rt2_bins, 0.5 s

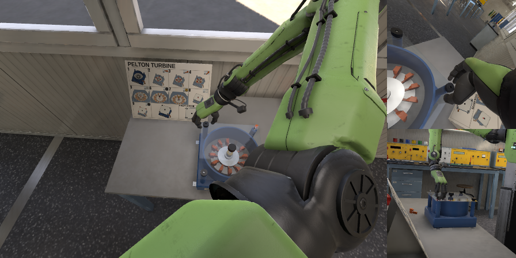R 390 -328 179, 1 -9 -100, 46 88 -8, 39, tips 15 20 124, 24 74 126, 6 74 125, -10 40 66. Base. Head -37 57. Camera 105 -43 757, 43 -33 -84, -61 -80 0

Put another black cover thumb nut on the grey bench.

0 128 128 126 138 130 67 153 128 128 128 128 128 128 128 128 128 128 128 128 128 128 128 128 128
